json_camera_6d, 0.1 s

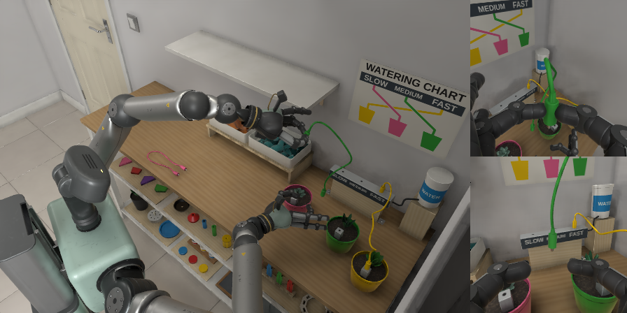R 221 140 1164, 82 -38 43, 57 55 -61, 37, tips 0 -28 129, 23 103 129, 0 27 130, -23 103 129. L 194 -59 987, 93 27 25, 0 68 -74, 7, tips 0 15 129, 23 -77 145, 0 -10 131, -23 -78 145. Base. Camera 1107, -3 -74 -68
{"right": {"position": [0.221, 0.140, 1.164], "rotation": [0.000, -0.747, -0.665, 0.569, 0.547, -0.614], "gripper": 0.037, "thumb": [0.000, -0.028, 0.129], "index": [0.023, 0.103, 0.129], "middle": [0.000, 0.027, 0.130], "ring": [-0.023, 0.103, 0.129]}, "left": {"position": [0.194, -0.059, 0.987], "rotation": [0.367, -0.685, -0.629, 0.001, 0.676, -0.736], "gripper": 0.007, "thumb": [0.000, 0.015, 0.129], "index": [0.023, -0.077, 0.145], "middle": [0.000, -0.010, 0.131], "ring": [-0.023, -0.078, 0.145]}, "base": [0.000, 0.000, 0.000]}

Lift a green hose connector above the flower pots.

{"right": {"position": [0.221, 0.140, 1.164], "rotation": [0.000, -0.747, -0.664, 0.569, 0.546, -0.615], "gripper": 0.036, "thumb": [0.000, -0.028, 0.130], "index": [0.023, 0.103, 0.129], "middle": [0.000, 0.027, 0.130], "ring": [-0.023, 0.103, 0.129]}, "left": {"position": [0.194, -0.059, 0.986], "rotation": [0.367, -0.685, -0.629, 0.001, 0.677, -0.736], "gripper": 0.000, "thumb": [0.000, 0.005, 0.124], "index": [0.023, -0.077, 0.145], "middle": [0.000, 0.008, 0.118], "ring": [-0.023, -0.078, 0.145]}, "base": [0.000, 0.000, 0.000]}
